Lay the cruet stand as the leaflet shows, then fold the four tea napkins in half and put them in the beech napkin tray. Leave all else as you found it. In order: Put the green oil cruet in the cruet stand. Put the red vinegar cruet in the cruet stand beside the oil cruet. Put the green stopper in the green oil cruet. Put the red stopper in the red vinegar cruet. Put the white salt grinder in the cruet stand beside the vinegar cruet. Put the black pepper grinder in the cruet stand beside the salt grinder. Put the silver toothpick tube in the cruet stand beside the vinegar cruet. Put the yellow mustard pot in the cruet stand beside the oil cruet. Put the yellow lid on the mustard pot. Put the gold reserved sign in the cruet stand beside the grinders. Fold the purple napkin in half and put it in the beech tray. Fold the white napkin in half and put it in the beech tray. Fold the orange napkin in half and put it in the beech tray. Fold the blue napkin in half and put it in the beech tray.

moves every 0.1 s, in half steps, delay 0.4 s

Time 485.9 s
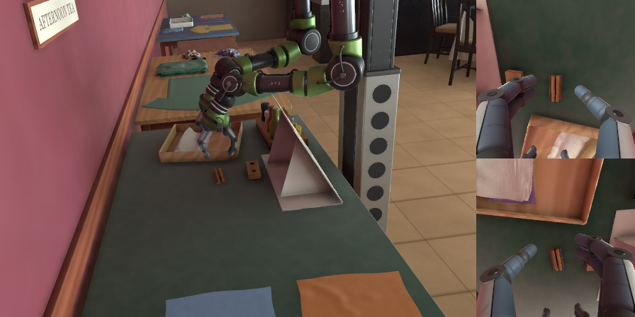C525 R471651630501600500599499511060t500461646i512538647m488538646e561582676 L476651584501600500401501489060t500539646i512462647m488462647e574582557

B497572501
B497571501
B497569500
B498566500
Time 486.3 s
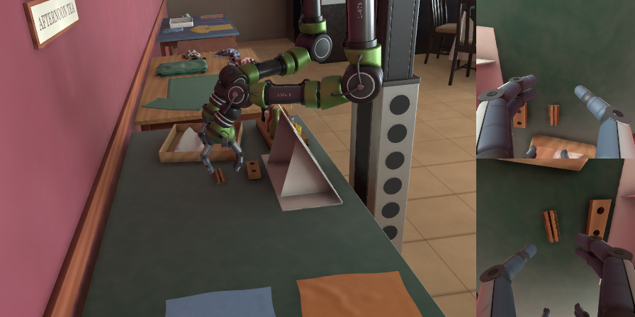C525 R475651600501600500599499511060t500461646i512538647m488538646e566582646 L480651554501600500401501489060t500539646i512462647m488462647e578582528

B497563500
B498559500
B498554500
B498548500
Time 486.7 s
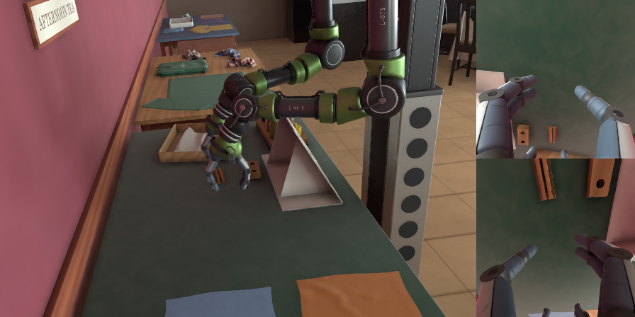C525 R480651572501600500599499511060t500461646i512538647m488538646e570582618 L485651526501600500401501489060t500539646i512462647m488462647e582582500

B498543500
B498537500
B499530501
B499523501
